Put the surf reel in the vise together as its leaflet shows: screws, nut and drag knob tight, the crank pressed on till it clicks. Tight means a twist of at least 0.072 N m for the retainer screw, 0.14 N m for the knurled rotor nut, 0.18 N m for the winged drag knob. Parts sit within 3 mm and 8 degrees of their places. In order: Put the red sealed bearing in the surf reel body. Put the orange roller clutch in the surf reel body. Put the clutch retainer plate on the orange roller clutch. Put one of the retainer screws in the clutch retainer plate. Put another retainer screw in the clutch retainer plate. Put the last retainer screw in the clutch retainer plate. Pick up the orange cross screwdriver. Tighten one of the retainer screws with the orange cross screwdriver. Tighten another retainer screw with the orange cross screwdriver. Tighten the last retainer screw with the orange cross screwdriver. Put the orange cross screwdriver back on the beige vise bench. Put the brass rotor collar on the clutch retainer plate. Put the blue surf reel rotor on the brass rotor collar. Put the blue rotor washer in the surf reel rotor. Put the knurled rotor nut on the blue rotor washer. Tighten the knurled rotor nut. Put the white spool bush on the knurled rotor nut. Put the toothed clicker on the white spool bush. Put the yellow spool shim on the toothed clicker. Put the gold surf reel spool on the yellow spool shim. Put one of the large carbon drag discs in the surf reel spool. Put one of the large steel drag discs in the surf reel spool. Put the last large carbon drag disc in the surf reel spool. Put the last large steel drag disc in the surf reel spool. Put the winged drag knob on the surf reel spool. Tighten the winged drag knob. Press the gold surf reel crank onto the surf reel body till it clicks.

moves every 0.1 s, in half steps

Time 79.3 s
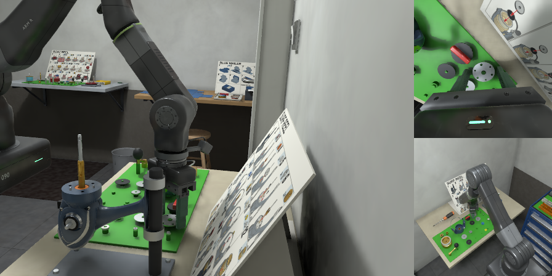C514 R485593424501600500567500426064e442456450

R498498499500500500482
hold
R499500502
hold
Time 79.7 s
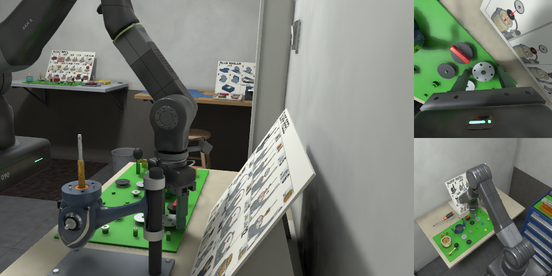C514 R485593424501600500567500426058e442456450

R499498502
hold
hold
R497498500500500500495
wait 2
R497484500
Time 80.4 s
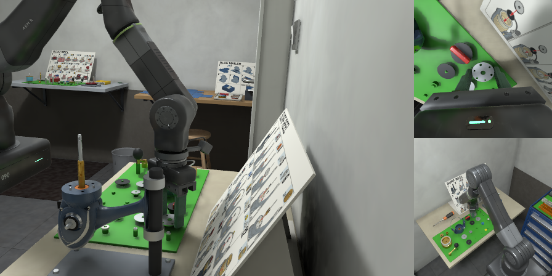C514 R485593424501600500567499426051e442456450

R496464499
R491438495
R483420486
R471410470
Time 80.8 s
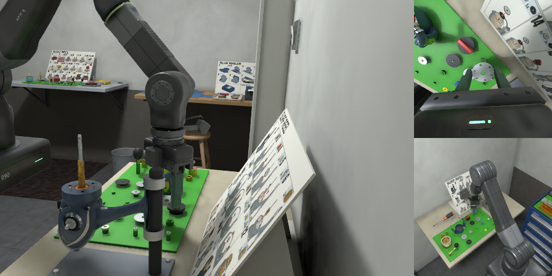C514 R483578422501600500567499426051e435448451

R461408456
R456408450
R458408448
R458408448
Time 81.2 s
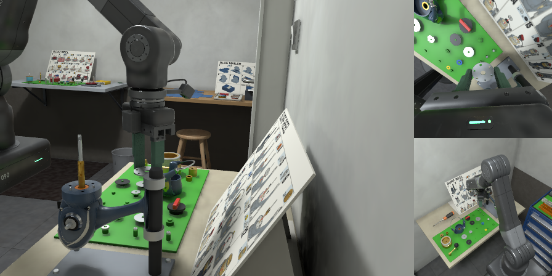C514 R474558411501600500567499426051e420436448

R458408448
R456410447
R455414445
R452418446
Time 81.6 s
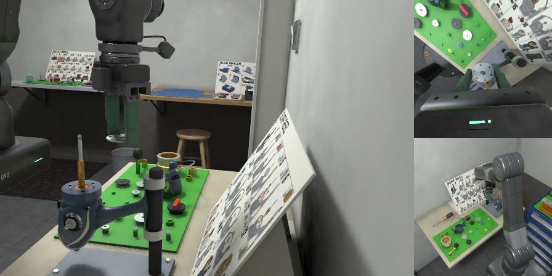C514 R464539399501600500567499426051e406428446

R450426444
R449440443
R449460446
R464498462
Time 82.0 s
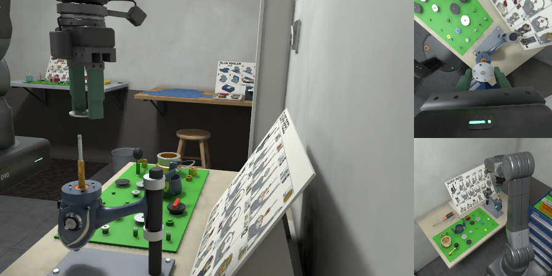C514 R453528386501600500567499426051e397424444

R480530480
R492534494
R497520500
R499508502
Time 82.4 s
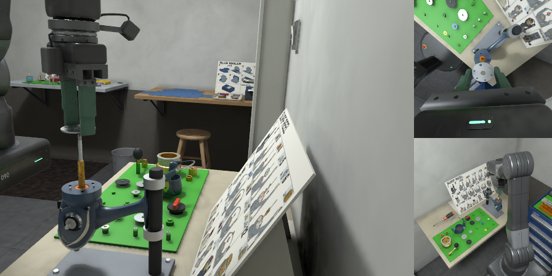C514 R452535385501600500567500426051e398426442

R497504503
hold
hold
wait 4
R499516504
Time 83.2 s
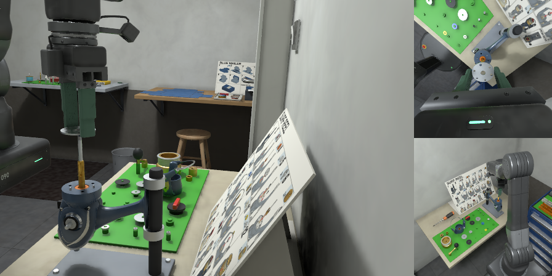C514 R452535385501600500567499426051e399426442

R499534504
R499542504
R500538503
R497528503
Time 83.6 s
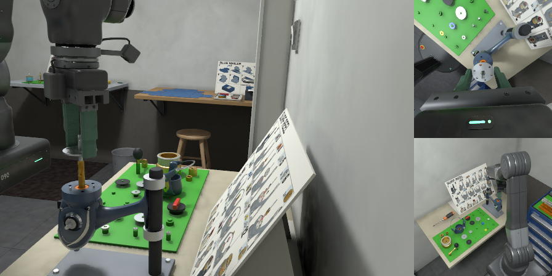C514 R452544385501600500567500426051e402428439

R497520503
R499510502
hold
R499498502
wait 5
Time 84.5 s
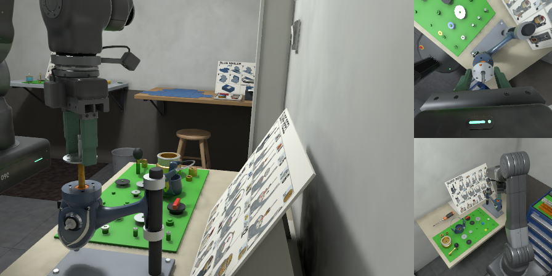C514 R452546385501600500567500426051e404429438

R499502502
R499506502
R496508502
R496510502
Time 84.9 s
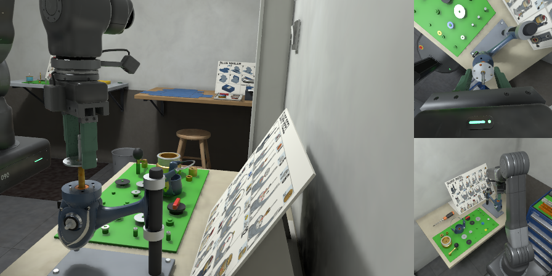C514 R452548385501600500567499426051e404429438

R497510503
R497510503
R496510502
R496510502
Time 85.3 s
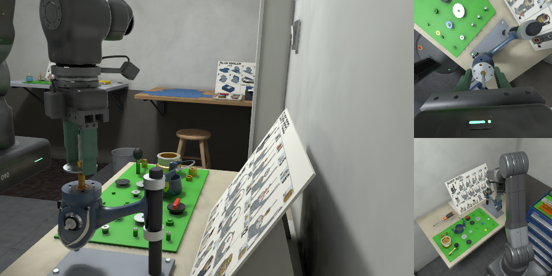C514 R452551385501600500567499426051e405430437

R496508502
R496508502
R497508503
R497508503
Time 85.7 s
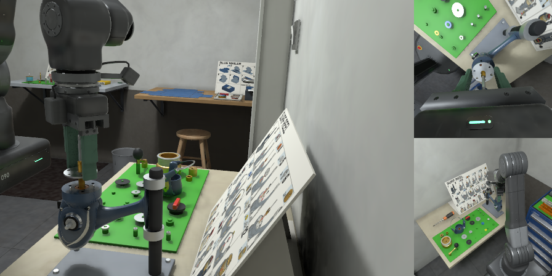C514 R452553385501600500567499426051e406431436

R497508503
R497508503
R497510503
R496512502
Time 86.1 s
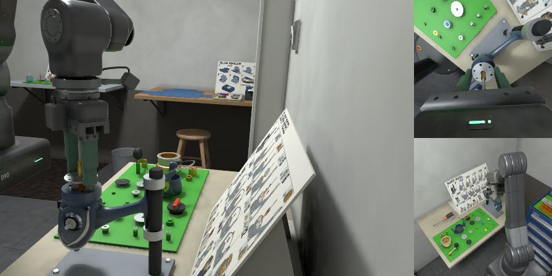C514 R452555385501600500567499426051e407432436

R497510503
R497508503
R497506503
hold
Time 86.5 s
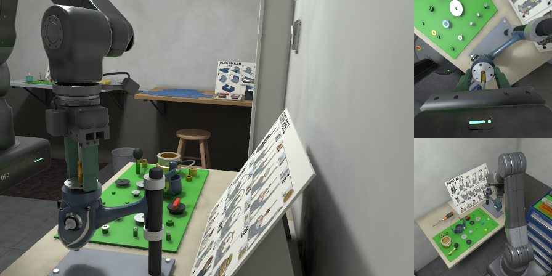C514 R452557385501600500567499426051e409433435

hold
hold
R497498503500500500515
R497498503500500500509
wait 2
